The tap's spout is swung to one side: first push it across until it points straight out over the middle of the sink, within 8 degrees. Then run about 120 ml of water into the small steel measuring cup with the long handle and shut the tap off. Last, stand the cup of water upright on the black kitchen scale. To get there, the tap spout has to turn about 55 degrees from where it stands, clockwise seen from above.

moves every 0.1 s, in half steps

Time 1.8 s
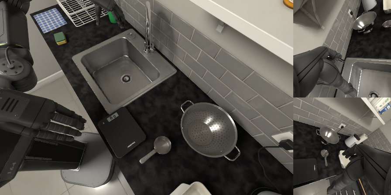C563 R452571274500600500599500486081t513490603i518589604m503589605r489590602l476588586e408524203 L463588379500600500401500514080t513510603i518411604m503410605r489410602l476412586e371570391

R497498498 L497498498
L505498498504498500500e504490497
L519498499512496500500e511470492
L537498500523494499500e525458491
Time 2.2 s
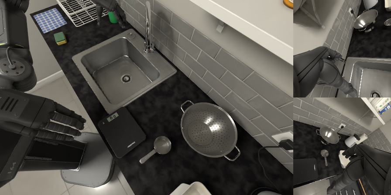C563 R452571274500600500599500486081t513490603i518589604m503589605r489590602l476588586e408524203 L465588379500600504401499513080t513510603i518411604m503410605r489410602l476412586e372568390

R497500496 L555498501533492498500e544458495
L565500502540492497500e559462496
L573500504543490497500e569464495
L575502505543490497500e574462491
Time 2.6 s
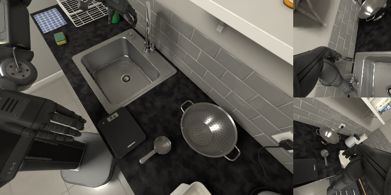C563 R452571274500600500599500486081t513490603i518589604m503589605r489590602l476588586e408524203 L477588381499596527400497507080t513510603i518411604m503410605r489410602l476412586e381561389

L575500505543490497500e576458483
L573500504543490497500
L573500504546490496500
L572502506546490496500
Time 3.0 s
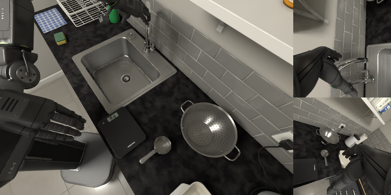C563 R452571274500600500599500486081t513490603i518589604m503589605r489590602l476588586e408524203 L490588383497586551400497500080t513510603i518411604m503410605r489410602l476412586e395553385

L574506511546490496500
L565520523539492496500
L550536537530494496500
L527548550520496497500
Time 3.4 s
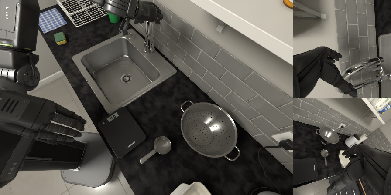C563 R452571274500600500599500486081t513490603i518589604m503589605r489590602l476588586e408524203 L500591387495574567400498494080t513510603i518411604m503410605r489410602l476412586e408547379

L505552556511500497500e510536524
L479544550505504496500e476546539
L455528535501512494500
L437512518501518494500
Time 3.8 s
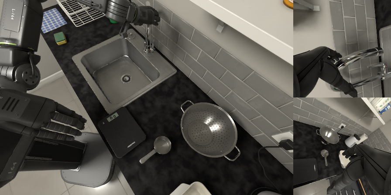C563 R452571274500600500599500486081t513490603i518589604m503589605r489590602l476588586e408524203 L498599397499571570400501498080t513510603i518411604m503410605r489410602l476412586e405553384

L428502506501520494500
L427498503500522496500
L427498507500526496500
L428498517497532494500
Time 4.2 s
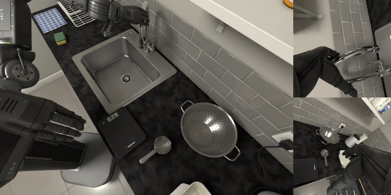C563 R452571274499600500599501486081t513490603i518589604m503589605r489590602l476588586e408524203 L487599398513570570401505513080t513510603i518410604m503410605r489410602l476412586e388555387

L428500526496536491500
L430500534494540490500
L431502537493542492500e413472458
L436496549494536490500i500502501e417518481
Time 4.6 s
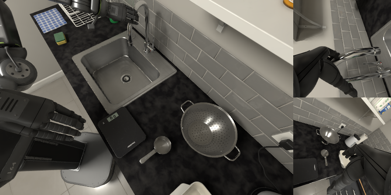C563 R452571274500600500599500486081t513490603i518589604m503589605r489590602l476588586e408524203 L475600403533571562408511537080t513510603i518410604m503410605r489410602l476412586e369553382

L445494549496534491500e422590516
L455494548493534492500
L459500546492538493500
L462500548492540493500
